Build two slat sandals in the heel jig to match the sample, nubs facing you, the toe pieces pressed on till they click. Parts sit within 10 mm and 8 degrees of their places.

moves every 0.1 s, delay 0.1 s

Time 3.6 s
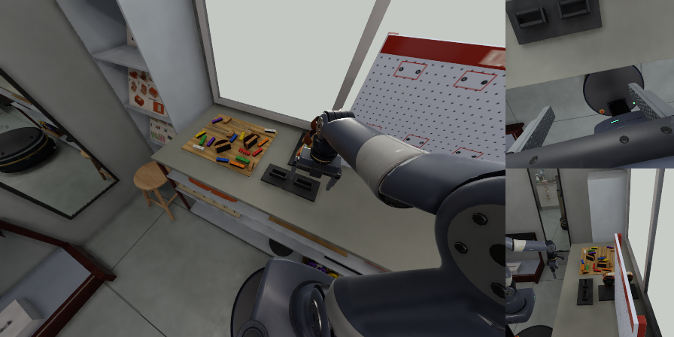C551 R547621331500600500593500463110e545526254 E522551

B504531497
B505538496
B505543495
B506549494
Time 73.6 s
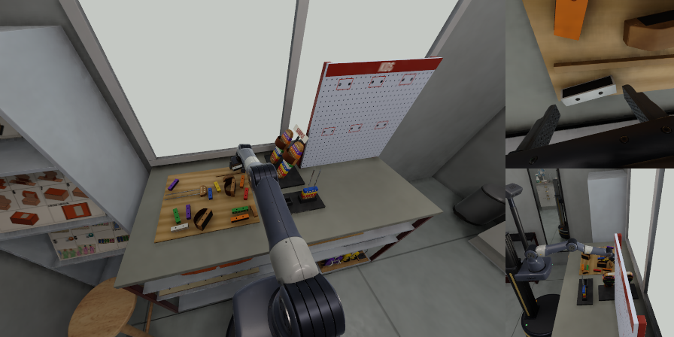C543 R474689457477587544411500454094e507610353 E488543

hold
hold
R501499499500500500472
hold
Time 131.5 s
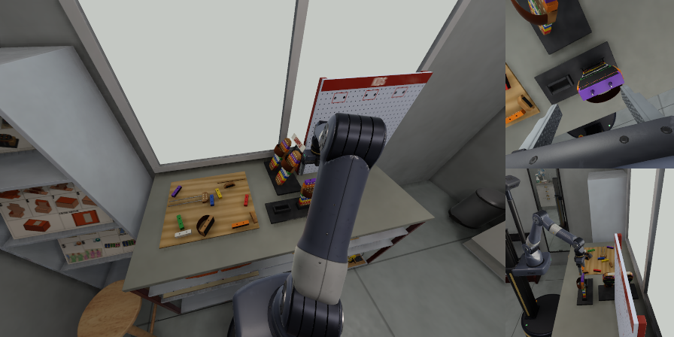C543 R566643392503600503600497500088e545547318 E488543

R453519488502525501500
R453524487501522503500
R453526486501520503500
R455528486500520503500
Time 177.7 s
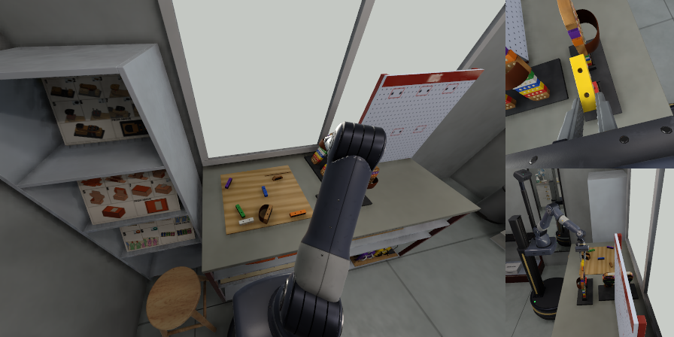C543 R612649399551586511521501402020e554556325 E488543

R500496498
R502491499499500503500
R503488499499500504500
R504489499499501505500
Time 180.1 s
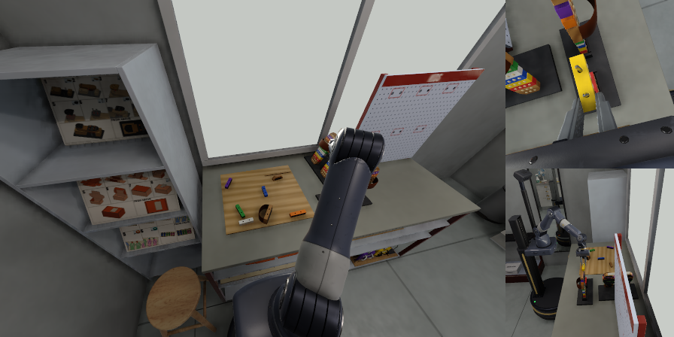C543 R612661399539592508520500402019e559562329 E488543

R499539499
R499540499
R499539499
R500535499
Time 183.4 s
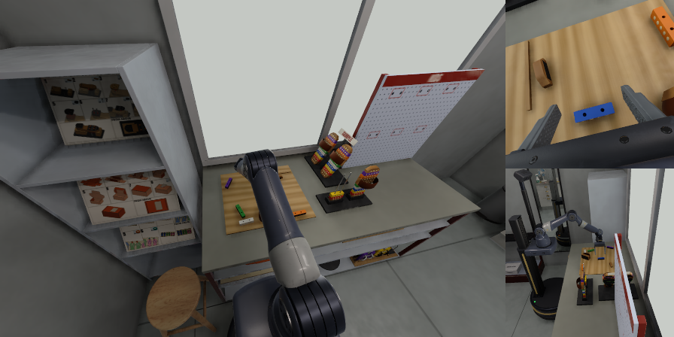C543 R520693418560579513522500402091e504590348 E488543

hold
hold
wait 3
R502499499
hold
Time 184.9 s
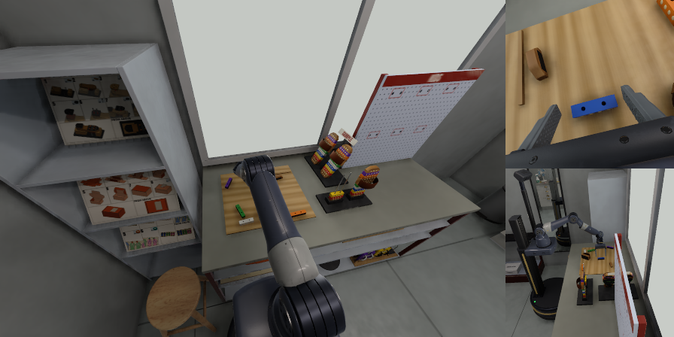C543 R519700418560579513522500402091e503597350 E488543

R501516500
R500514500
R500508499
hold
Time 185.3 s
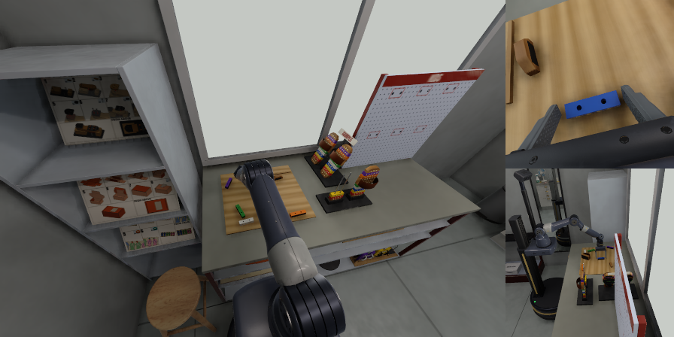C543 R519707419560579513522500402091e503603351 E488543

hold
R501499500500500500472
hold
hold
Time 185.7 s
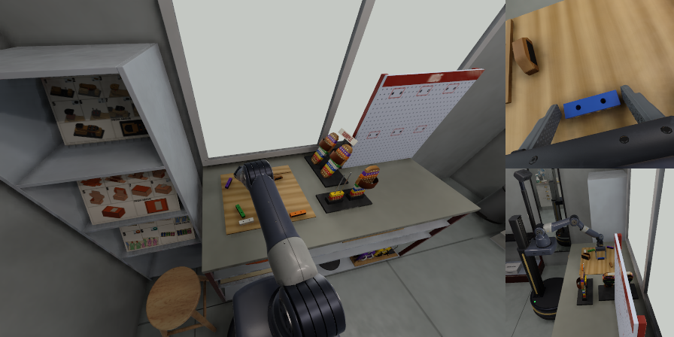C543 R519707419560579513522500402080e503604351 E488543

hold
hold
hold
R500498499
R501490499
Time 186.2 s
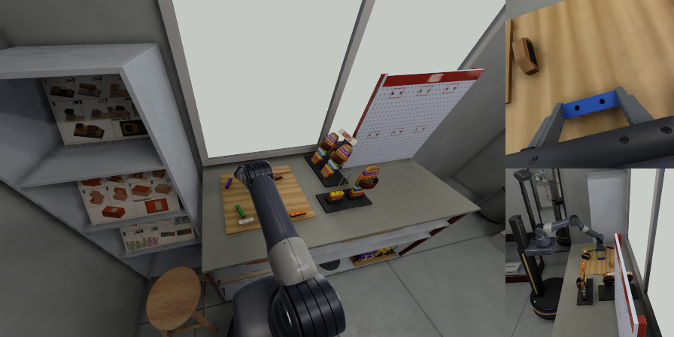C543 R519707419560579513522500402073e503604351 E488543

R501480498
R502472499
R502470499
R501473499
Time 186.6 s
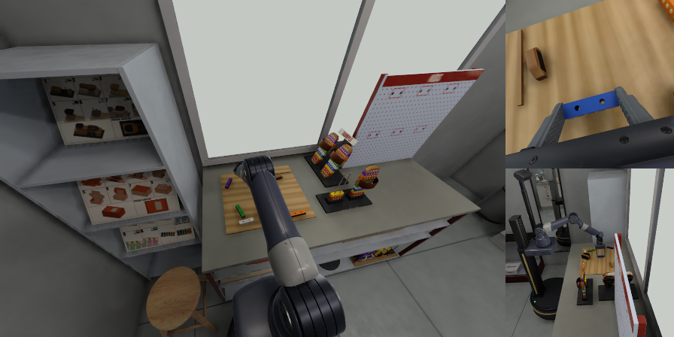C543 R519698419560579514522500402073e503598350 E488543

R500478499
R500487499
hold
hold
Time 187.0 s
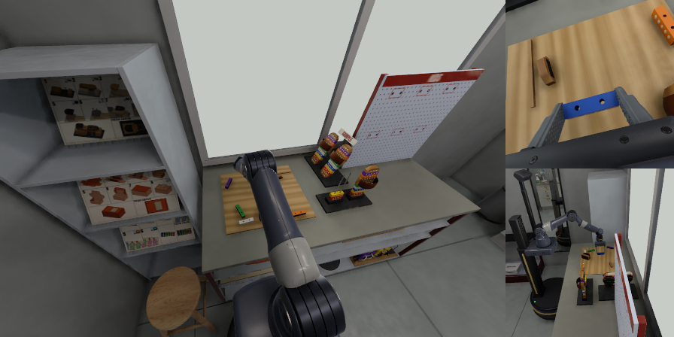C543 R519691418560579513522500402073e504591348 E488543

hold
R513490496499499501500
R525480493496498502500
R534472491491495505500
R538470490486491509500
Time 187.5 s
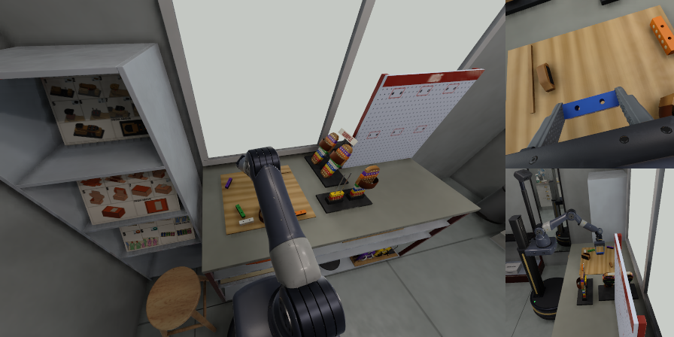C543 R525687417559580512524498403073e507586347 E488543

R541468490482487514500
R541469490481483517500
R540470489483479519500
R538473488488476521500
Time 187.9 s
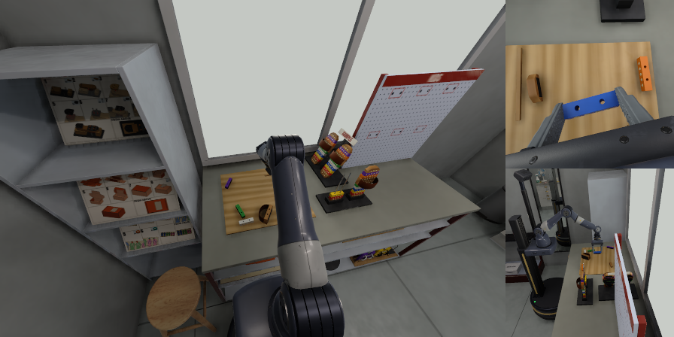C543 R542674413541591501544481412073e523572343 E488543

R541473489494474522500
R543473491499473521500
R543474493505472518500
R544475494511472516500
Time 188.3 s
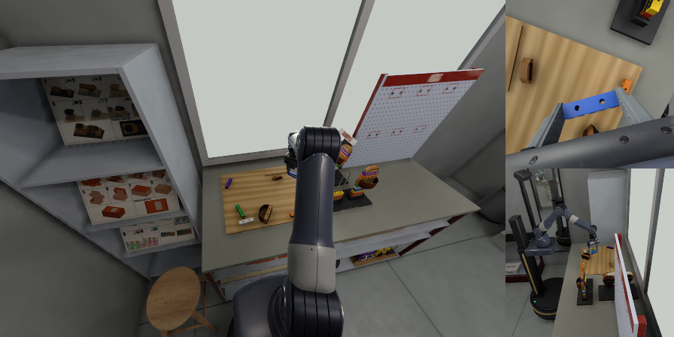C543 R559662409511599501577492437073e541562335 E488543

R544475495515473512500
R545475496519473508500
R547477497522475502500
R551478496525477497500
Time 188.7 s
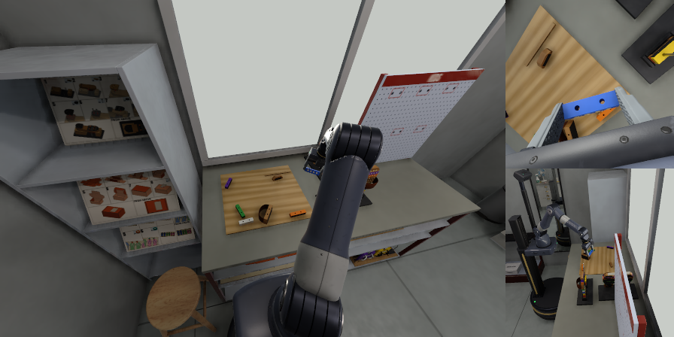C543 R578651407487597522595518475073e555556325 E488543

R553480494525479492500
R552483492523482489500
R552487492519487489500
R550491493514492491500
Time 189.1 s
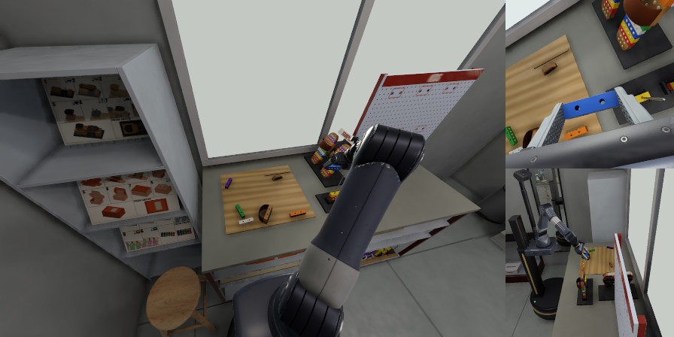C543 R601643405484585551599511512073e566553315 E488543

R540502494507496494500
R525511494503498497500
R512510496
R504503498500500500500
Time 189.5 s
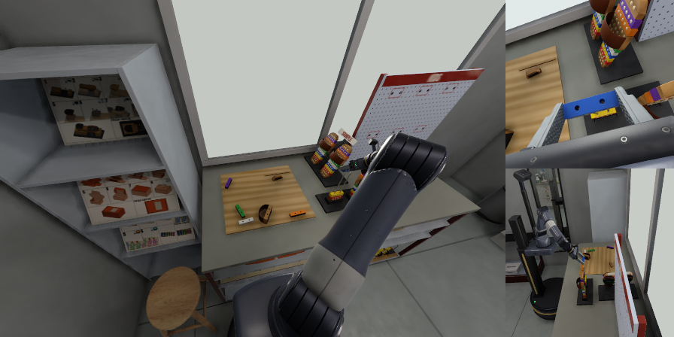C543 R618643402487579560598500521073e574556313 E488543

hold
hold
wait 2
R498499500
R497499500
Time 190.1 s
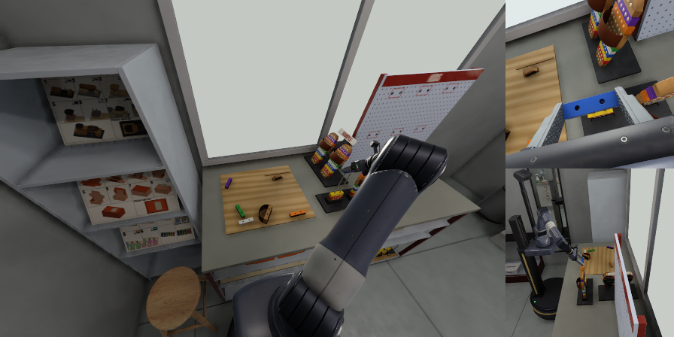C543 R619644402487579560598500521073e575557313 E488543

R498499499
hold
hold
hold
R498504500
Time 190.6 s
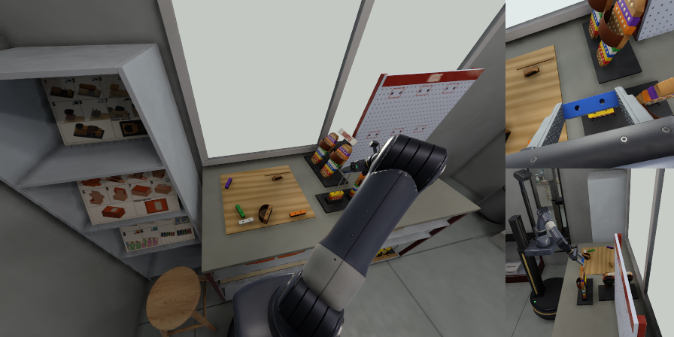C543 R619644402487579560598500521073e575557313 E488543

R498508501
R498508501
R499506499
R499508499
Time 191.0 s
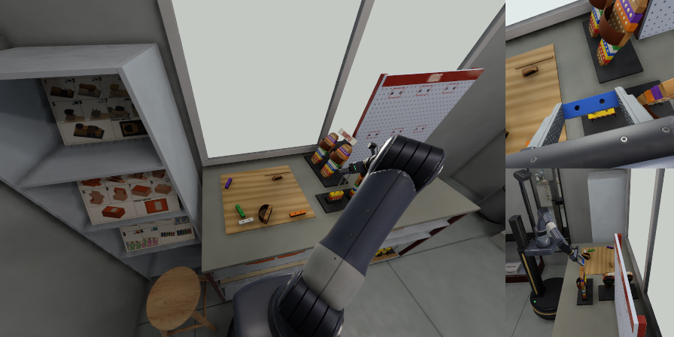C543 R618647402487579560598500521073e575558314 E488543

R499509499
hold
R499501499
hold
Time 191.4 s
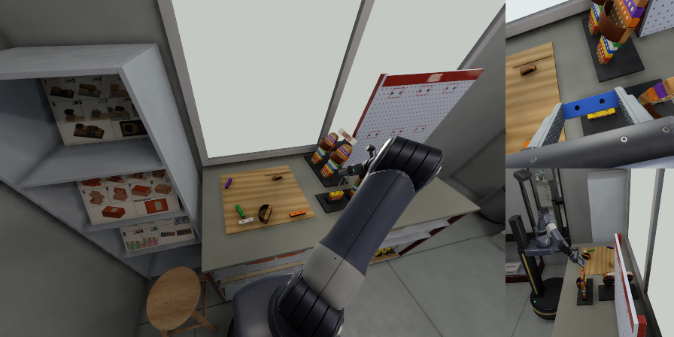C543 R618650402487579560598500521073e576559315 E488543

hold
R500514498
R500530498
R499541499
R498543499
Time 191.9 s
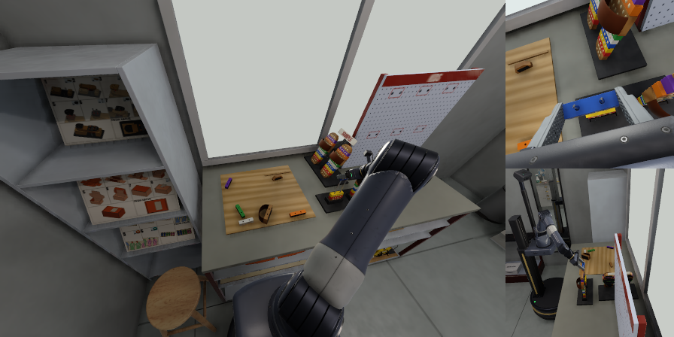C543 R618659402487579560598500521073e578562316 E488543

R499544499
R500542500
R500538500
R500534500
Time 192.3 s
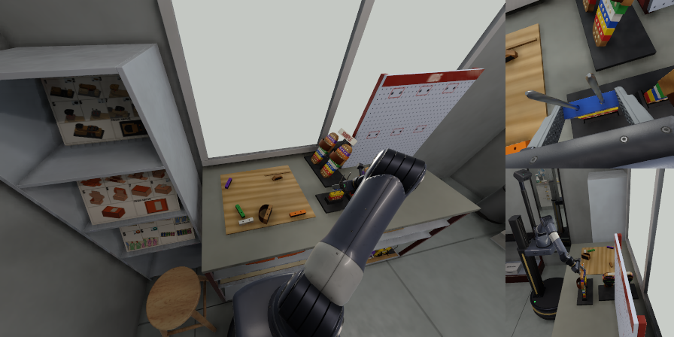C543 R618678402487579560598500521073e583572322 E488543

R500523499
R499512498500501500514
R499505498500501500512
hold
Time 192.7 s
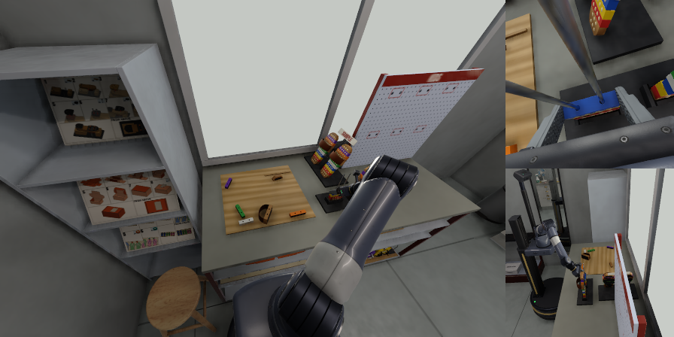C543 R618688402487579560598500520079e585579324 E488543

hold
hold
hold
R501488492
R501478483
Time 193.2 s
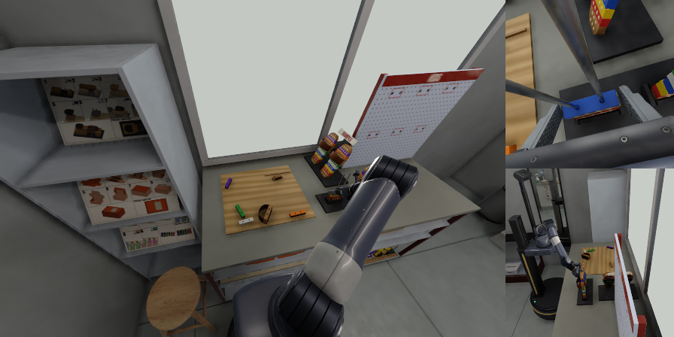C543 R618687401487579560598500520085e585580324 E488543

R498470475498504500500
R491471473494508501460
R476480475488511503460
R460493478483513504460
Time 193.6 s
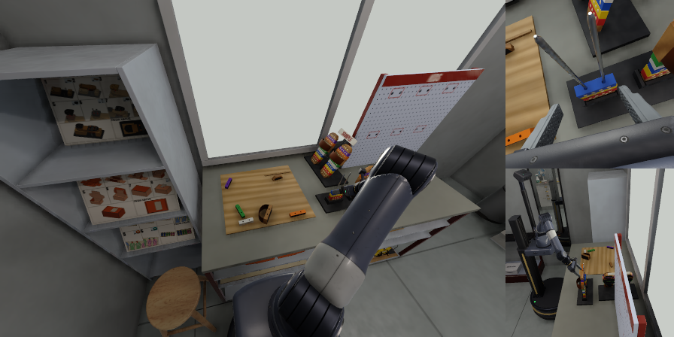C543 R616676391491582556599502512080e582567318 E488543

R454500480483513502461
R453502480484512500500
R452502481486512500500
R449501484488512499500
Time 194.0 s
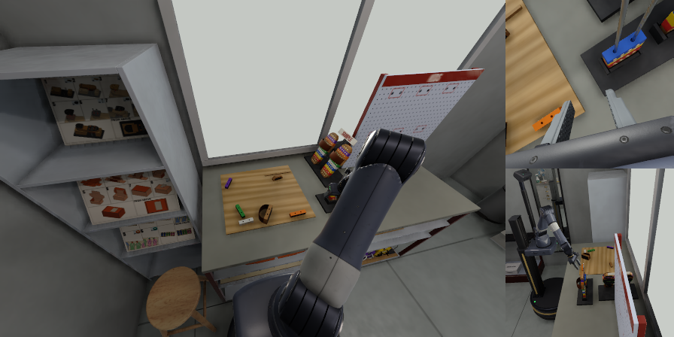C543 R596676382498593536599505492044e568556318 E488543

R448501488489511499500
R445501491490511499500
R446502491492512499500
R448504491493513499500
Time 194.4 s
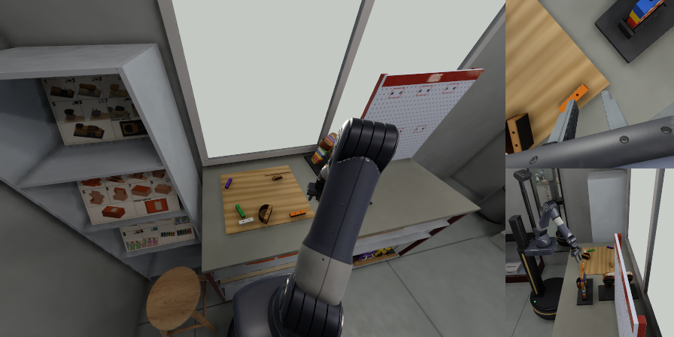C543 R573676378505598521597501474037e554551319 E488543

R451506493493514498500
R452508495494514497500
R453509495495514496500
R452510494496515495500
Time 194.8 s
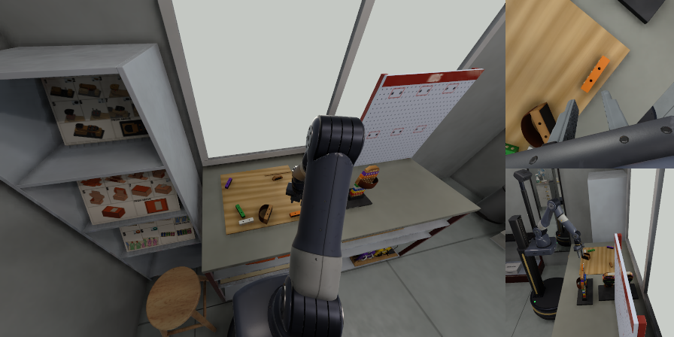C543 R552679375512599510589494456037e540550323 E488543

R452510494498517494500
R452510494499517492500
R451510494501517491500
R449510492504518490500
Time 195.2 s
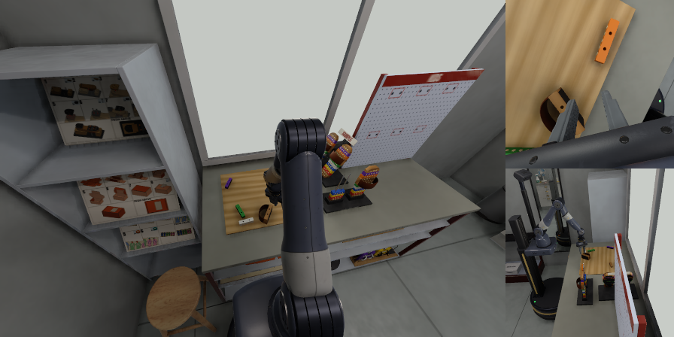C543 R531684373525597503575483436037e524554328 E488543

R451508492506517489500
R452507492509517488500
R453507491512516488500
R453507489514516489500
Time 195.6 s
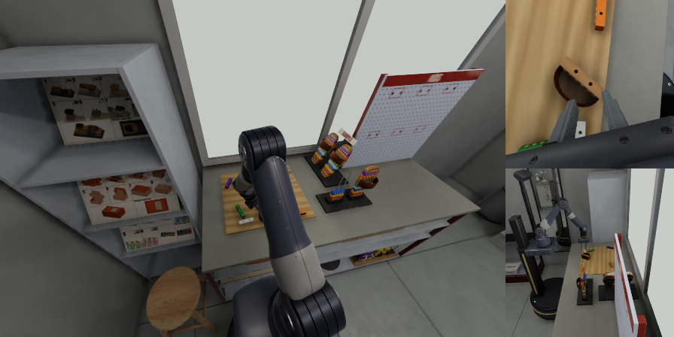C543 R509688370543590504552479417037e504560329 E488543

R453508489517515490500
R456511491519513491500
R470515494514509494500
R485517496508505497500
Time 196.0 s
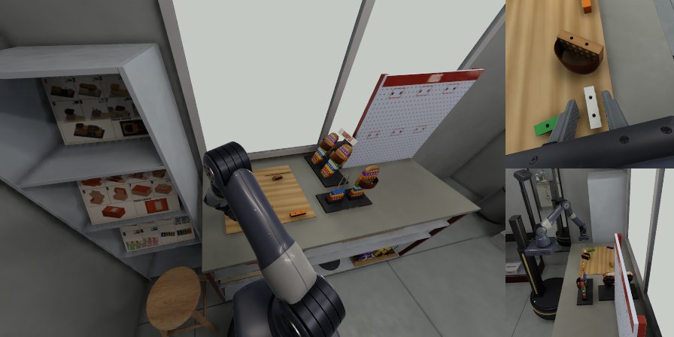C543 R489692366558580515532495405037e483569326 E488543

R495511498504502499500
hold
R501500499
R502500499500500501500
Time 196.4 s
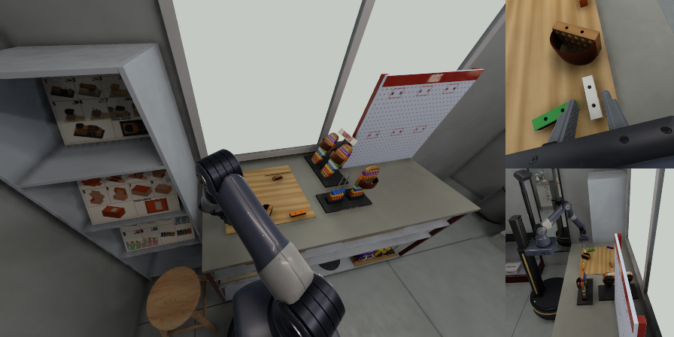C543 R487696365560578518529499404037e477575325 E488543

hold
hold
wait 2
R502499500
hold
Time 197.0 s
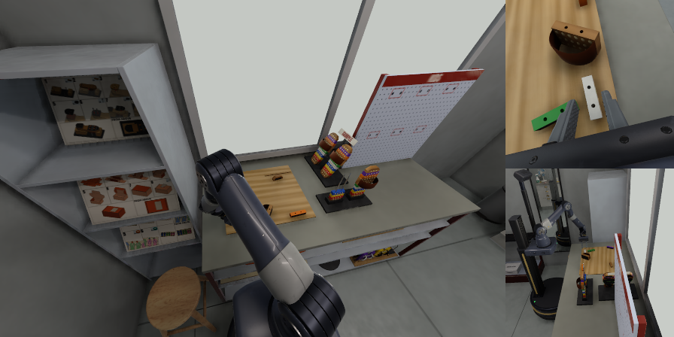C543 R487696365559579518529500404037e478575326 E488543

hold
hold
R501508498500500500496
R501517498500501500500
R502519499
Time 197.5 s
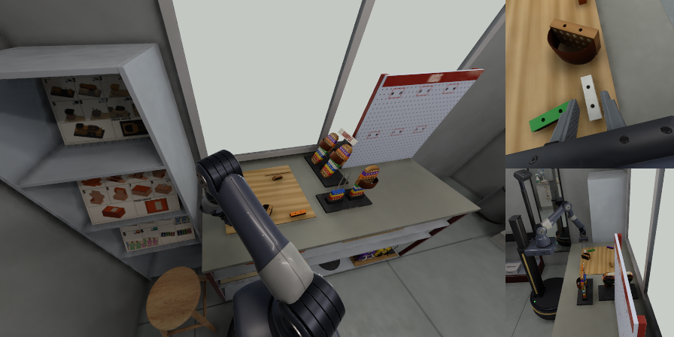C543 R487699365559579517529499404033e477576326 E488543

R503517499
R503516499
R503514500
R502509501
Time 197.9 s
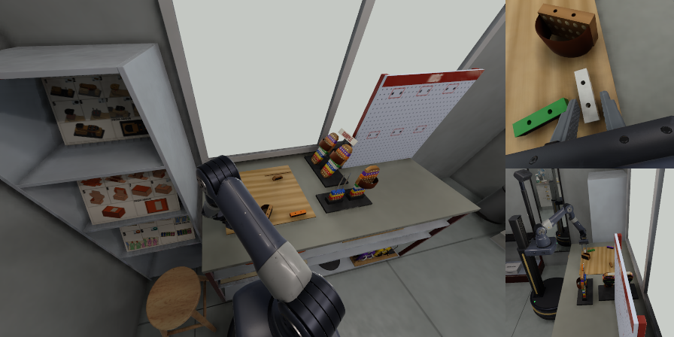C543 R488706365560578517528499404033e475582329 E488543

hold
R501499499
R501499499500500501477
hold
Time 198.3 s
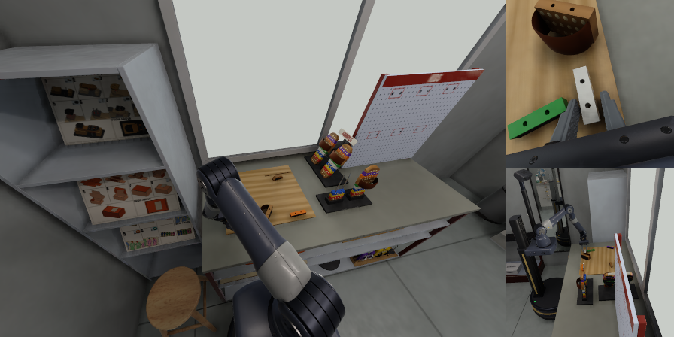C543 R488708365559579517528500404032e475584330 E488543

hold
hold
R501498499
R501490499
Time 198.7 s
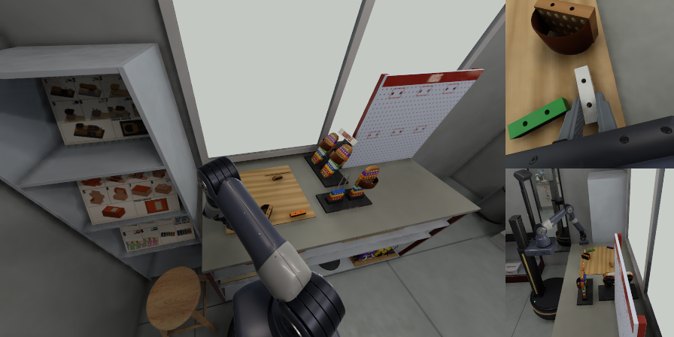C543 R488708365559579517528500404020e475584330 E488543

R501481500
R502473500
R503469499
R502472500
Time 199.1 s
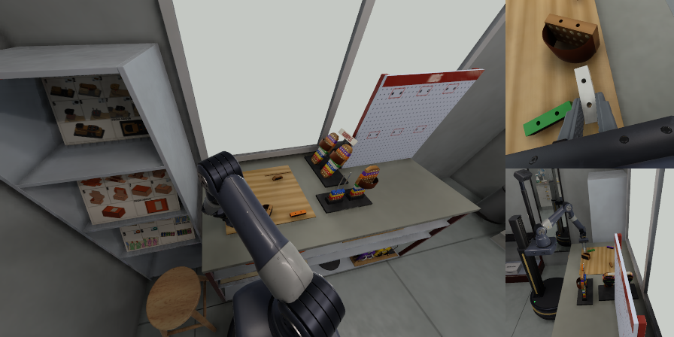C543 R488699365559579517528500404020e477578327 E488543

R501477500
R501488499
R501495500
R501499500
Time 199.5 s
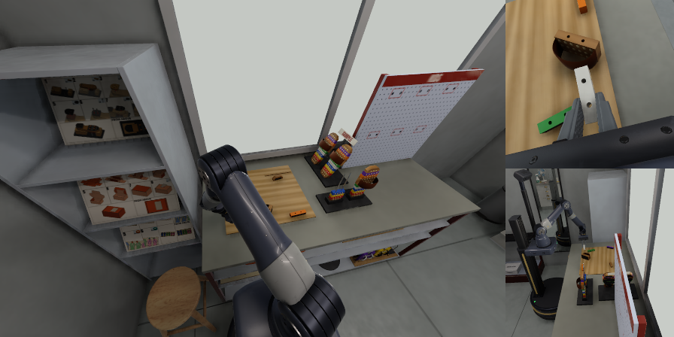C543 R488691365559579517528500404020e480571324 E488543

hold
hold
hold
R514492503
R527484506
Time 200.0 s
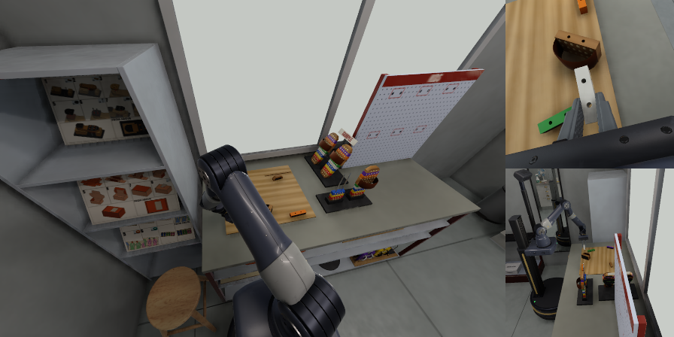C543 R489691366559579517528500404020e480571324 E488543

R538479509500501500500
R543477512
R546477513
R547478513501501500500
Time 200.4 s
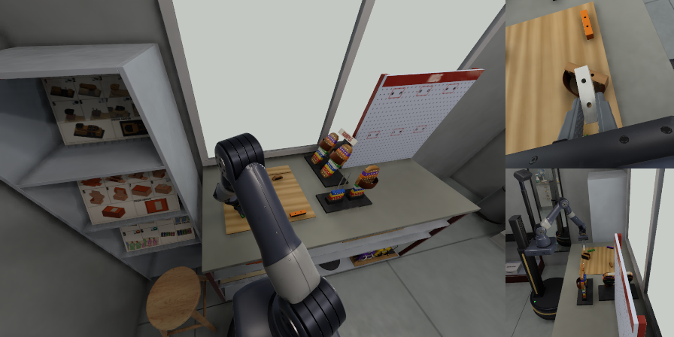C543 R505682370559579516527500404020e491563325 E488543

R549477512
R550477511500501500500
R548477511500501499500
R547476512500501499500
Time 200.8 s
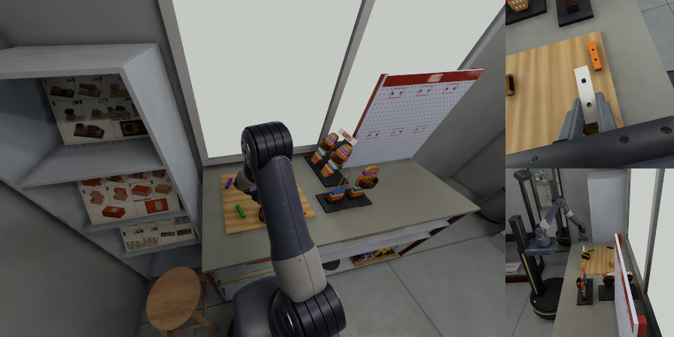C543 R529671376559579516526500403020e509553324 E488543

R546475513500501500500
R545477513500501500500
R548478513
R549479514500501499500
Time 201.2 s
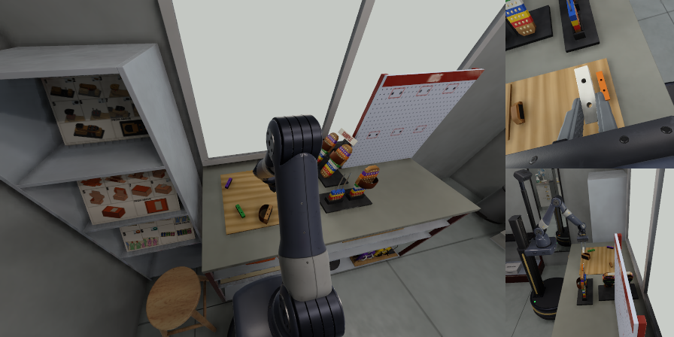C543 R547663381559579515525500403020e519549322 E488543

R549480513501502499500
R548481512
R549481512500501500500
R549482511
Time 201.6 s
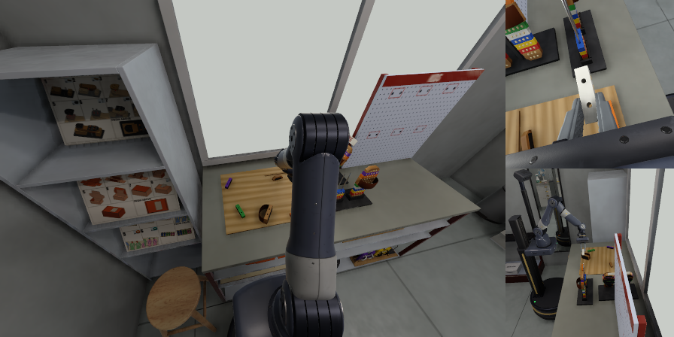C543 R568654387560579514523500403020e530547320 E488543

R549482511500501500500
R550481512
R549482513500501499500
R548484514
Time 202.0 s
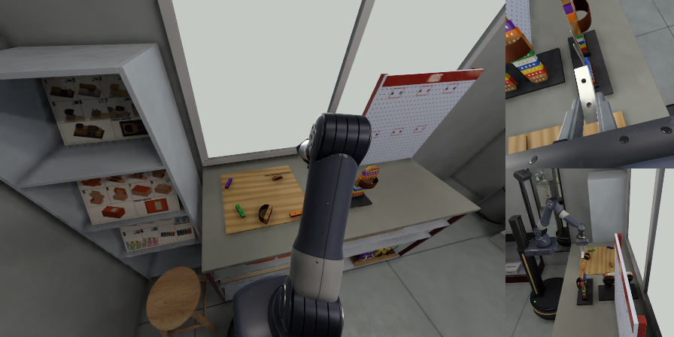C543 R590646393560579513521500402020e540547320 E488543

R549487513501501500500
R548490511
R539500508
R525509505
